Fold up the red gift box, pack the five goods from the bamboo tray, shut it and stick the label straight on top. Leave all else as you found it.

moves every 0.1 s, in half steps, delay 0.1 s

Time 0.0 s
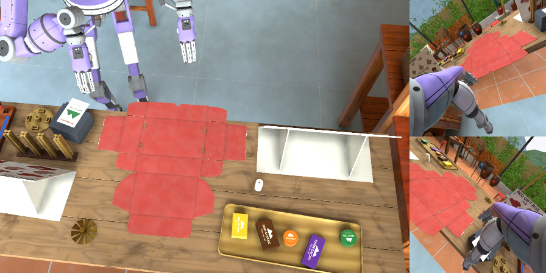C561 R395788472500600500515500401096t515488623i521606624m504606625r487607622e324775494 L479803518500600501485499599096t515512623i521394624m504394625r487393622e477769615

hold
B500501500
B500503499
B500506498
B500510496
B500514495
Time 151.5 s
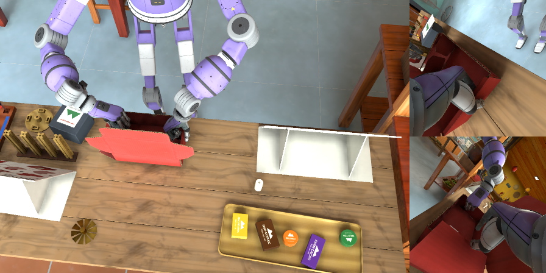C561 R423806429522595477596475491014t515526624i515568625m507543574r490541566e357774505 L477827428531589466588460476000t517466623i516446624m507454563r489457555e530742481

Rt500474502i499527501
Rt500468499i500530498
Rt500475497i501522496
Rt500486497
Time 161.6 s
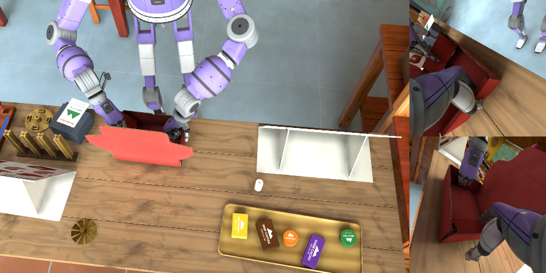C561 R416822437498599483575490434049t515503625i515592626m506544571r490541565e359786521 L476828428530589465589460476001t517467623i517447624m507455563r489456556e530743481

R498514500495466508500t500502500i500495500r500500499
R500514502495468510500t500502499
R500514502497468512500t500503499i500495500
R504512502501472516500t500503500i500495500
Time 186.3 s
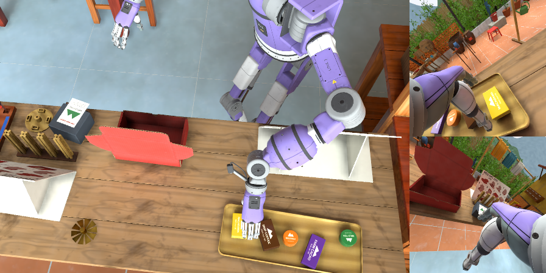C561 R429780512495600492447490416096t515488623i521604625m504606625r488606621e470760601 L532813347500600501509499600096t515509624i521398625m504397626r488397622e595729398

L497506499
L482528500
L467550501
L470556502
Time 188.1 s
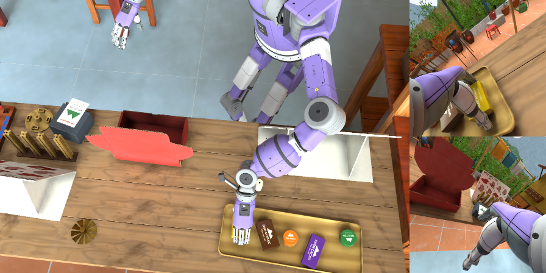C561 R429780512495600492447490416096t515488623i521604625m504606625r488606621e470760601 L526830348500600501509499600096t515509624i521398625m504397626r488397622e583738397

L500500500t500488500i500511500m500511500r500512500
Lt500489500i500511500m500513501r500512500
Lt500495501i500501501m500500501r500501500
Lt500483501i500506501m500501500r500502500
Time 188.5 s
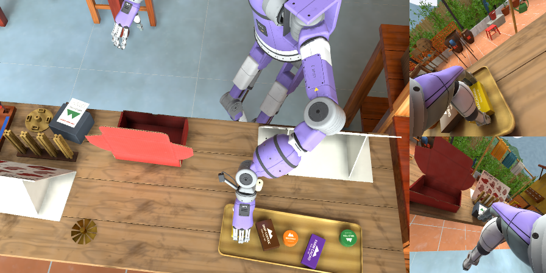C561 R429780512495600492447490416096t515488623i521604625m504606625r488606621e470760601 L526830347500600501509499600076t516500624i521409625m504408625r488409621e583738397

Lt500470499i500511500m500503499r500502500
Lt500470498i500515500m500507499
Lt500470498i500517500m500509499r500505500
Li500518500
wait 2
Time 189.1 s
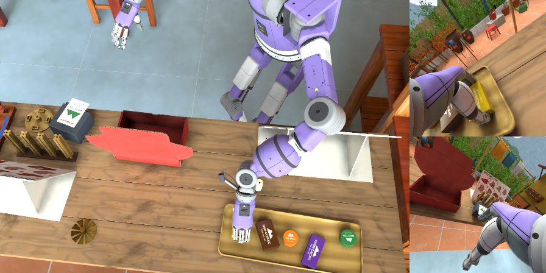C561 R429780512495600492447490416096t515488623i521604625m504606625r488606621e470760601 L526830347500600501509499600074t516497625i521408626m504408625r487408621e583738397

L500480500
L501448497e519470497
L499426503e526462498
L497420515500498500500e532464501
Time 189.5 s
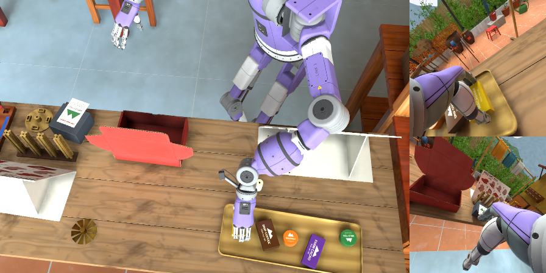C561 R429780512495600492447490416096t515488623i521604625m504606625r488606621e470761601 L526823347500600500509500600074t516497625i521408626m504408625r487408621e585735397

L489430544500490500500e521472502
L478446579502476499500e497480499
L466464605500470500500e473488496
L461478621497476499500e461498495
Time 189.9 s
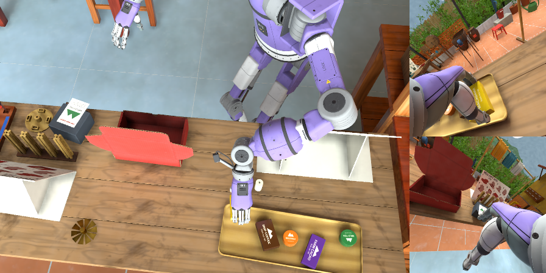C561 R429780512495600492447490416096t515488623i521604625m504606625r488606621e470760601 L522809360499600501497499600074t516497625i521409626m504408625r487408621e589728397

L465488619495486498500e453502495
L465496615494494496500t499471498r501505500e442504496
L464498609494498496500e432506499
L460498610493500499500e419510504
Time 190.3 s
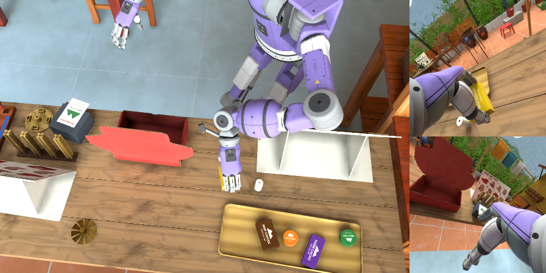C561 R429780512495600492447490416096t515488623i521604625m504606625r488606621e470760601 L515806385500600496488505599074t516497625i521409626m504408625r487408621e579728396

L455500609493500499500e406514510
L450500600492500497500e398516516
L441498587492502497500e398518525
L433500575495504498500e404518531
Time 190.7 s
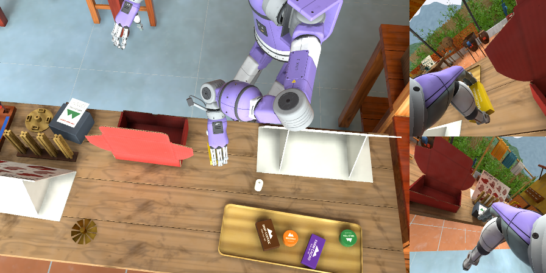C561 R429780512495600492447490416096t515488623i521604625m504606625r488606621e470760601 L505806407501599489488511599074t515497625i521409626m504408625r488408621e560731398

L422498563497508499500e411512537
L415500553502510499500e419508539
L400498542503512501500e422506545
L389502530501514502500e425506547
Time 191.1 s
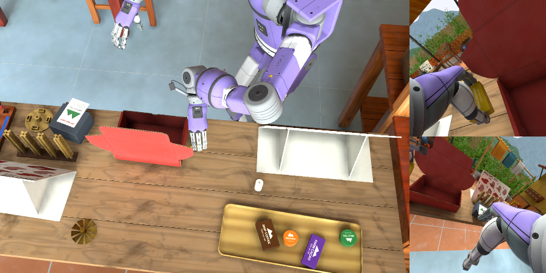C561 R429780512495600492447490416096t515488623i521604625m504606625r488606621e470760601 L487806420501599487494513599074t515497625i521409626m504408625r488408621e540734406

L383502522501514502500e426506554
L384502519501514502500e433506557
L379500519501514502500e433506566
L381500518501514502500e436510573
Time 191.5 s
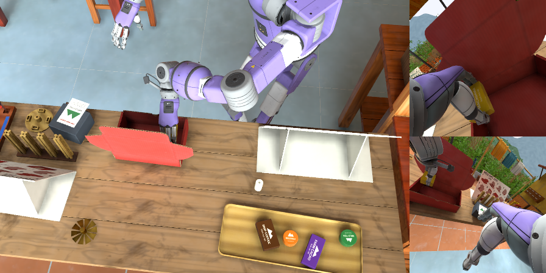C561 R429780512495600492447490416096t515488623i521604625m504606625r488606621e470760601 L461806426500599488504512599074t515497625i521409626m504408625r488408621e524735418

L384500519501514502500e442518579
L382498520501514502500e446538591
L412500516499510503500e462540578
L464500505e484520535
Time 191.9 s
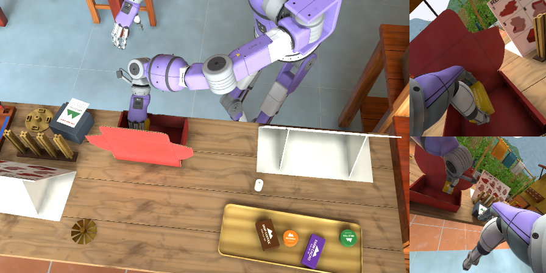C561 R429780512495600492447490416096t515488623i521604625m504606625r488606621e470760601 L436806431500599490513510599074t515497625i521409626m504408625r488408621e510740437

L492500497
hold
hold
hold
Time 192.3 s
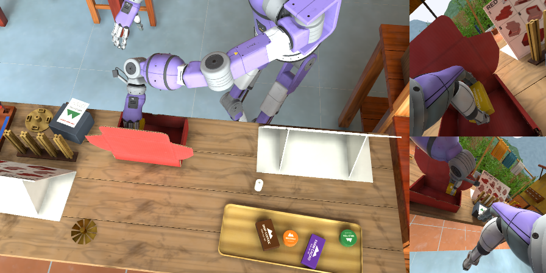C561 R429780512495600492447490416096t515488623i521604625m504606625r488606621e470760601 L434806431498599489514511598074t515497625i521409626m504408625r488408621e509743442

L495532496513500498500e504526507
L494568492525500496500
L495588494519500497500
L494586496
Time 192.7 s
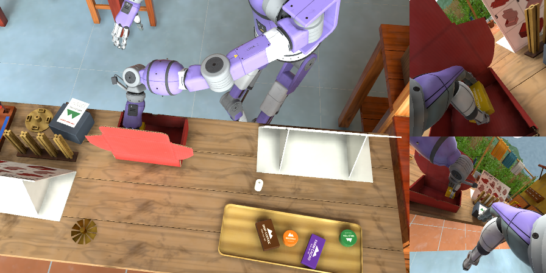C561 R429780512495600492447490416096t515488623i521604625m504606625r488606621e470760601 L433816430500600500513500599074t515497625i521409626m504408625r488408621e509748444

L496572502
L501556502
L502530499
hold
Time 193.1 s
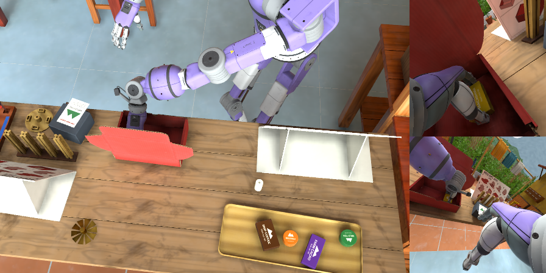C561 R429780512495600492447490416096t515488623i521604625m504606625r488606621e470760601 L433830430500600501514499599074t515497625i521409626m504408625r488408621e507755457

hold
hold
L500502500t500478499i500513500m501506500r500504501
L498500501t500492500i500504500m500502500r500501500
L498482501497500499500t500501500i500499500m500499500r500499500
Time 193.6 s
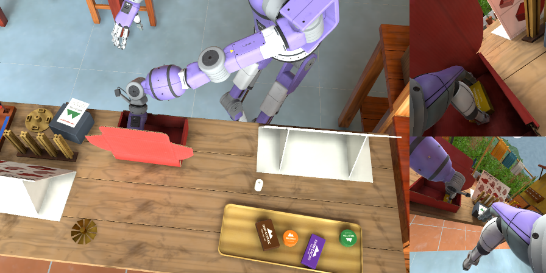C561 R429780512495600492447490416096t515488623i521604625m504606625r488606621e470760601 L433831430500600501514499599074t515497625i521409626m504408625r488408621e507756459

L501456502494500501500t500501500i500499500m500499500r500499500
L504420498487500502500t500501500i500498500m500498500r500498500
L508398498485500501500t500501500i500498500m500497500r500497500
L531408495487494502500t500505500i500494500m500494500r500493500
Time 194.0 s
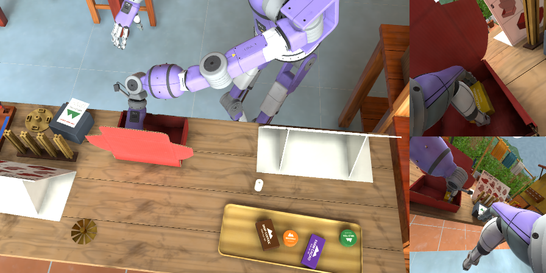C561 R429780512495600492447490416096t515488623i521604625m504606625r488606621e470760601 L433821430499600495514505599079t515500624i521407625m504406625r488406621e508753449

L563432490493488504500t500506500i500494500m500494500r500493500
L594458481499482503500
L612476476501478502500r500499500e563492412
L617484478501476502500e566494423
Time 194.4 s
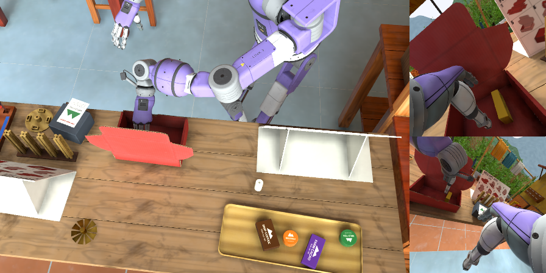C561 R429780512495600492447490416096t515488623i521604625m504606625r488606621e470760601 L445806427497599489506511599091t515506624i521400625m504400625r488399621e517747430

L619484482501476502500e565480429
L621482481503476501500e560454433
L618480475503476501500e556432442
L614478468503476501500e558422450
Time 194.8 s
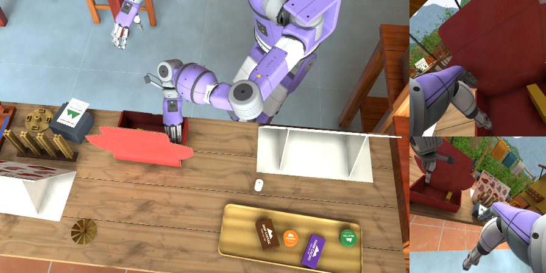C561 R429780512495600492447490416096t515488623i521604625m504606625r488606621e470761601 L471802423495599489488511599092t515506624i521400625m504400625r488399622e531742413

L612480465502476499500e563432456
L610482457502476499500e577458458
L604484449503478501500e595476458
L597484439503482501500
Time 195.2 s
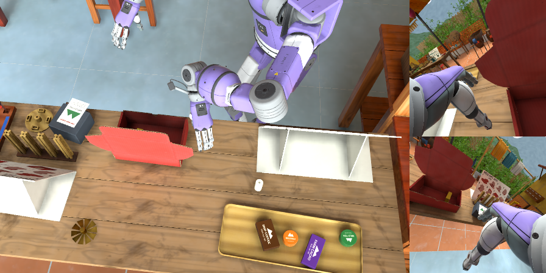C561 R429780512495600492447490416096t515488623i521604625m504606625r488606621e470761601 L495797415495599488471510595092t515506624i521400625m504400625r488399622e546728403

L590484429502484499500
L583490421502486499500
L580496416503486501500e612492490
L579496410503488501500e606490500
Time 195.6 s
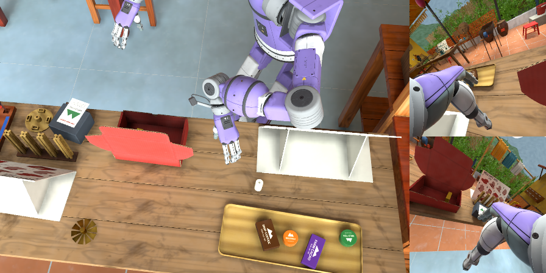C561 R429780512495600492447490416096t515488623i521604625m504606625r488606621e470761601 L515794400495599490460508591092t515506624i521400625m504400625r488399622e569726396

L579496408502488499500e602494506
L578494406500488500500
L576492403501486502500
L575492401501486502500
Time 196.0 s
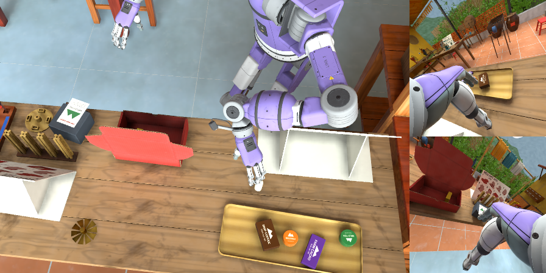C561 R429780512495600492447490416096t515488623i521604625m504606625r488606621e470760601 L532793380496600491452506587092t515506624i521400625m504400625r488399622e592725397

L573492402501488502500
L574492403501488502500
L575494405500488500500
L571500414500488500500
